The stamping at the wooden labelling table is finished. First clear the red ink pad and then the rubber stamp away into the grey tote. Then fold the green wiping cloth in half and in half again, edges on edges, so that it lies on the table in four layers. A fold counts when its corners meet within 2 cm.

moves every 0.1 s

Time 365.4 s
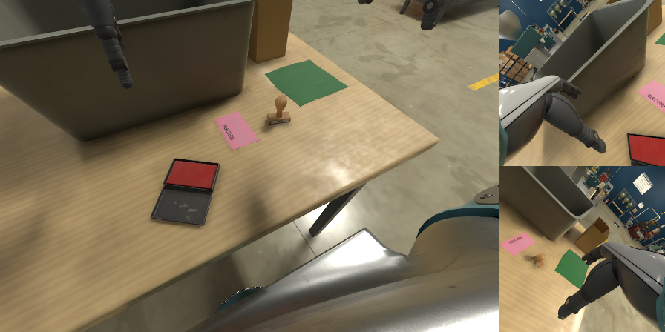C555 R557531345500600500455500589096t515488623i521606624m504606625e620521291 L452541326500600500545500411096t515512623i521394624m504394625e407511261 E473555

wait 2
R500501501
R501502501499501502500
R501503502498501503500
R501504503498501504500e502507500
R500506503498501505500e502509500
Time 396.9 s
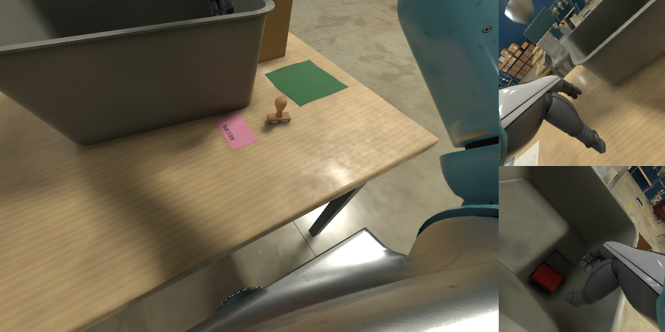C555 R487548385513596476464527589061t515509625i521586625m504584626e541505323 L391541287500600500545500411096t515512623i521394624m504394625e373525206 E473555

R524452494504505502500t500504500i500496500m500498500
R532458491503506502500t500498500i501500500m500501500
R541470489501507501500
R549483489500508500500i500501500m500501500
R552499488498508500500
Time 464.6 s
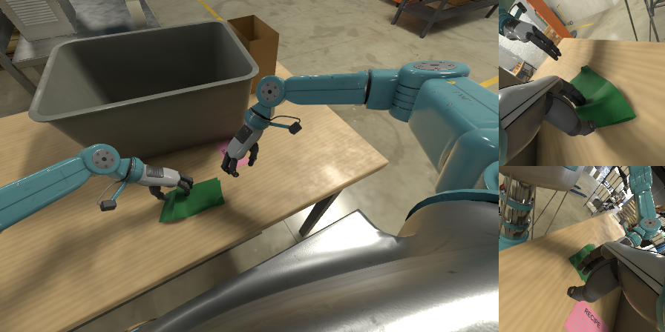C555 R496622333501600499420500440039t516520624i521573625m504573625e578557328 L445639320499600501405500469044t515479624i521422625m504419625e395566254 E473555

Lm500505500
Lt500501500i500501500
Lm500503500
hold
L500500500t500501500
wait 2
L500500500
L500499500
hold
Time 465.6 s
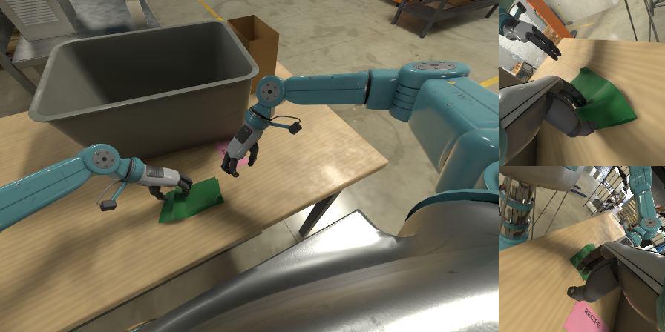C555 R496622333501600499420500440039t516520624i521573625m504573625e578557328 L445639320499600501405500469042t515481624i521423625m504424625e394566254 E473555

L500497500
L500492500
L500487500t500503500m500499500
L500481500t500508500i501494500m500493500
L500478500t500513500i501489500m500488500
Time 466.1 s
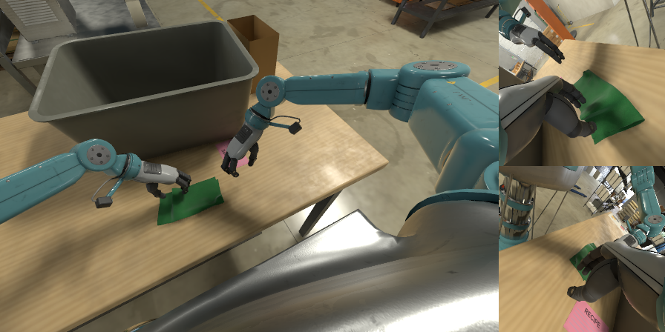C555 R496622333501600499420500440039t516520624i521573625m504573625e578557328 L445633320499600501405499469046t515484624i521422625m504422625e393563254 E473555

L500479500t500512500i500489500m500488500
L500485500i500493500
L500493500
hold
L500500500
hold
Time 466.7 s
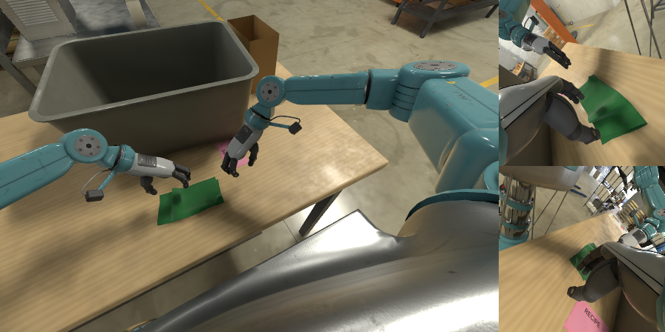C555 R496622333501600499420500440039t516520624i521573625m504573625e578557328 L445627320499600501405499469070t515495624i521411625m504411625e391560253 E473555

L500500500501500499500t500494500i500504500m500504500
L500502500501499496500t500493500i500506500m500505500
L500503499502499492500t500493500m500505500
L499504500504499488500t500494500i500505500m500505500
L498504500505498486500i500504500m500505500
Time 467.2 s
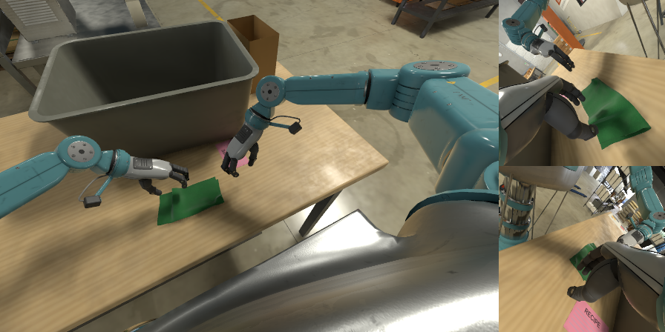C555 R496622333501600499420500440039t516520624i521573625m504573625e578557328 L445628320512599505406513468055t515487624i521418625m504417625e390564250 E473555

L498505500505498485500t500500501i500501500m500501500
L499506500505498485500t500492500i500505500m500502500e501519487
L498510500504498487500t500499500i500501500m500502500
L498513500504499490500t500493499i500505500m500503500
L500514500502500494500t500503500i500499500m500501500
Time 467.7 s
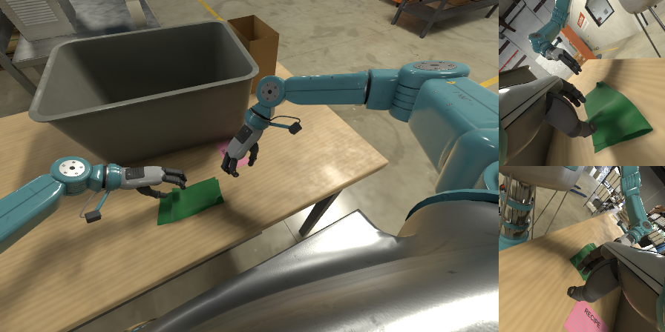C555 R496622333501600499420500440039t516520624i521573625m504573625e578557328 L445632320533594512412535467047t515483624i521422625m504420625e391574244 E473555

L501512500
L501509500
L500507500
L500505500
L499503500
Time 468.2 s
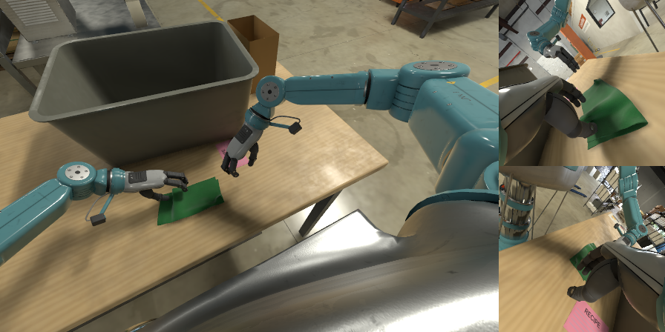C555 R496622333501600499420500440039t516520624i521573625m504573625e578557328 L445636320535593513413537467049t516485624i521421625m504420625e394577244 E473555

L498503498
L497503497t499502500
L495502496
L493502494t500505500
L491502493t500506501
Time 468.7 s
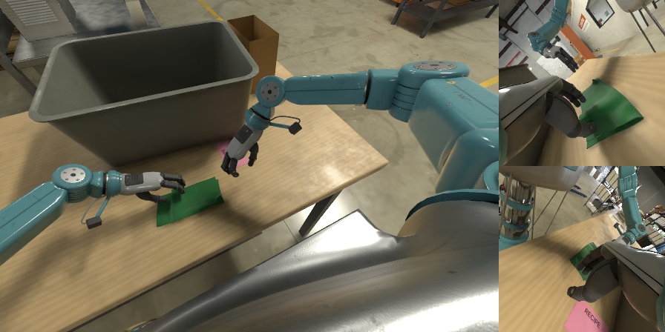C555 R496622333501600499420500440039t516520624i521573625m504573625e578557328 L443636318535593513413537468047t515483624i521421625m504420625e392577242 E473555

L491502493
L492502494t501506501
L494502495t501507500
L495502496t501507500
Lt501507500
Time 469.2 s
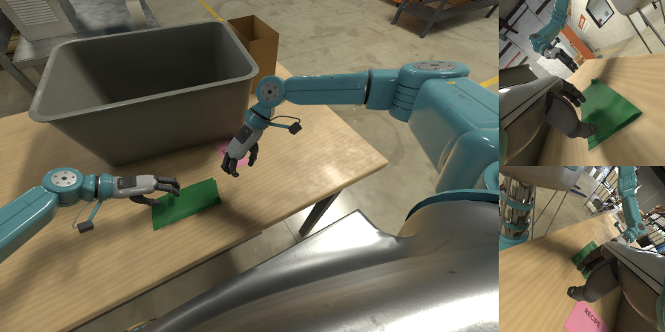C555 R496622333501600499420500440039t516520624i521573625m504573625e578557328 L440636316535593513413537468049t515485624i521421625m504420625e390577240 E473555

L498503498
Lt501506500
hold
Lt501507501
L499502499t501499501i500504500m500503500
L499500499t500496500i500505500m500509500
L500497499i500505500m500505500
L502490500500499501500t500496500i500505500m500505500
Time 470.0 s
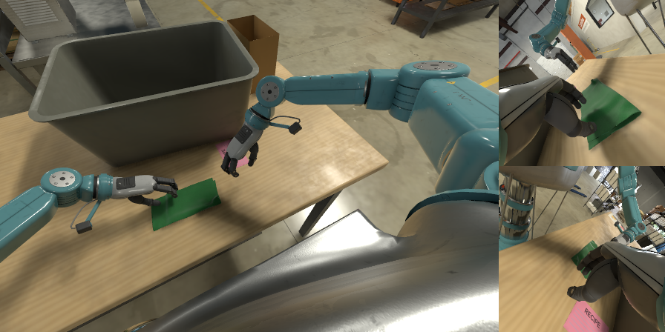C555 R496622333501600499420500440039t516520624i521573625m504573625e578557328 L440636316535593513413537467043t515483624i521424625m504426625e390577239 E473555

L506487501499499504500t500496500i500505500m500503500
L513491502496499508500t500496500e494482509
L519496502494498512500t501500500i500501500m500500501
L522498503494497514500t501492499i500505499m500502500
L522499503494497514500t500498500i500501500m500501500
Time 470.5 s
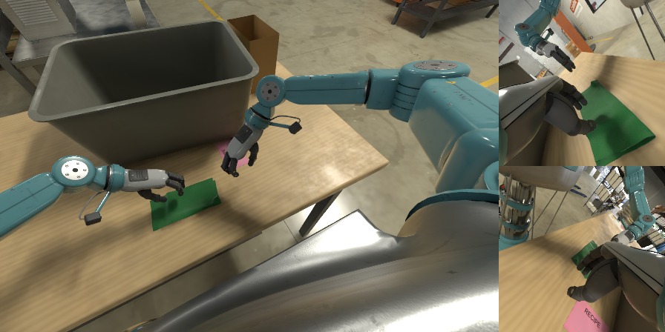C555 R496622333501600499420500440039t516520624i521573625m504573625e578557328 L446632316519598507409520462033t515478624i521430625m504429626e388568244 E473555

L522501503494498514500t500494499i500504499m500503499
L519504502495498513500t499501501i500498501m500501500
L513509502497498508500m500499500
L506513501498499504500m500499500
L501512499t500501500i500499500
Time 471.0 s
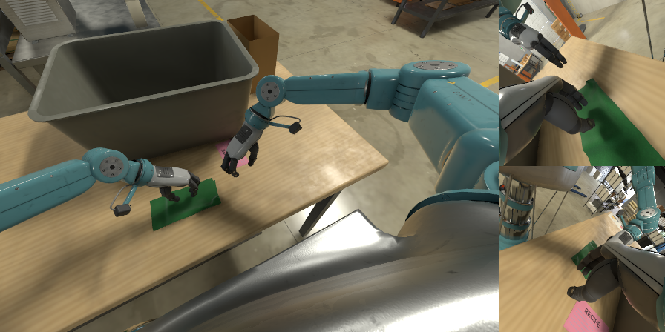C555 R496622333501600499420500440039t516520624i521573625m504573625e578557328 L453635317501600500409501459030t515475625i521431626m504430625e393563254 E473555

L500508499
hold
hold
hold
L500501501
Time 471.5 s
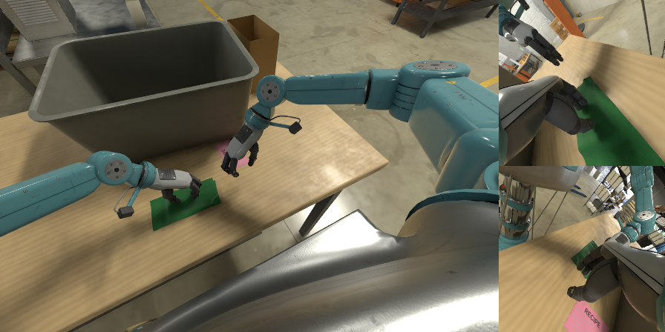C555 R496622333501600499420500440039t516520624i521573625m504573625e578557328 L454637317500600500409500459031t515476625i521430626m504430625e394564254 E473555

L501503501
L502506501
L501507500
L500507500
L500508499
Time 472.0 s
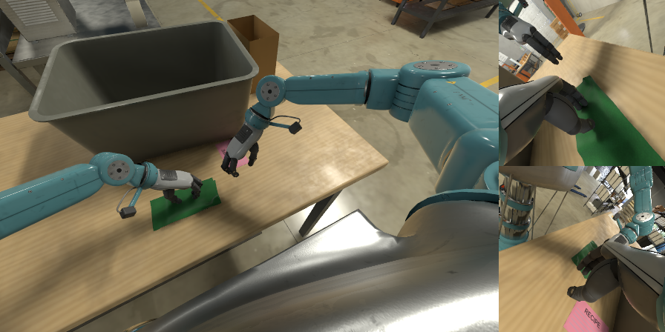C555 R496622333501600499420500440039t516520624i521573625m504573625e578557329 L454639318500600500409500459031t515477625i521431625m504430625e395565255 E473555

L500506499
hold
L499505499m500500501
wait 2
Lt500498499m500501500
Lt500494500i500504500m500505500
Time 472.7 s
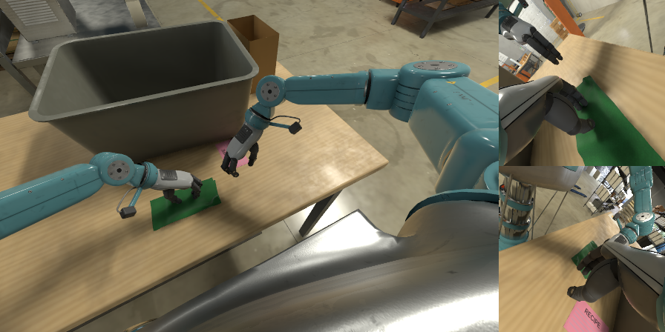C555 R496622333501600499420500440039t516520624i521573625m504573625e578557328 L454639318500600500409500459030t515476624i521431625m504431625e395565255 E473555

L500504499
Lt500496500i500505500m500505500
L499505499t500495500i500505500m500505500
Lt500495500i500505500m500505500
Lt500495500i500505500m500505500
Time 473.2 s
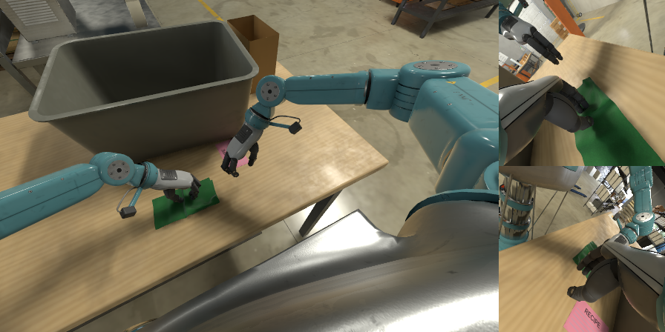C555 R496622333501600499420500440039t516520624i521573625m504573625e578557328 L454639318500600500409500459017t515471625i521438625m504439625e395565255 E473555

Lt500494500i500505500m500505500
L500504499t500494500i500505500m500505500
Lt500494500i500505500m500505500
Lt501493500i500506500m500505500
Lt501493500i500506500m500505500
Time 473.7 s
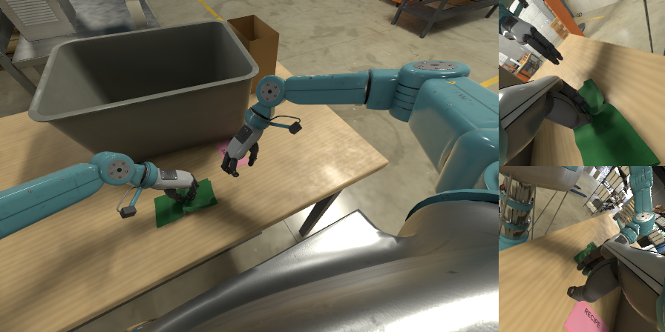C555 R496622333501600499420500440039t516520624i521573625m504573625e578557328 L454639318500600500409500459006t515466626i521444626m504445626e395565255 E473555

L499505498t501497499i500507499m500506500
Li500508498m500506499
Lt501495498
Lt502481494i499509496m501504497
Lt503471490i498515494m501507496
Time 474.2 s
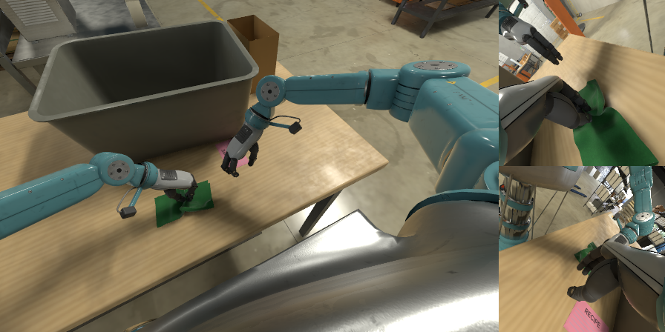C555 R496622333501600499420500440039t516520624i521573625m504573625e578557328 L454639318500600500409500459000t514463625i522449626m504449625e395565255 E473555

Lt504466486i497518491m501509495
hold
hold
hold
L499499499501500498500
L498496498501501496500
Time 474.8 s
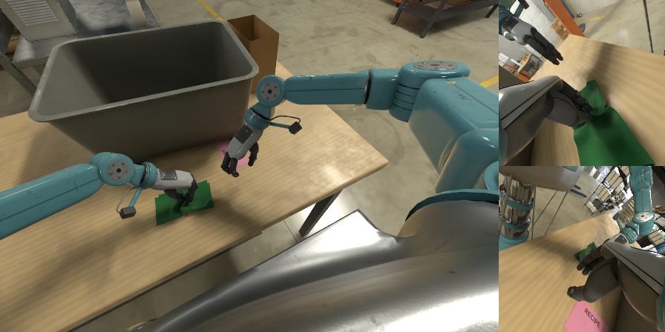C555 R496622333501600499420500440039t516520624i521573625m504573625e578557328 L454638318501600501409502459000t515461625i524448626m505448626e394565254 E473555

L497489497503501493500m500510494
L497482498504500490500
L497476498506500487500
L496473498507500484500
L496473498507500483500
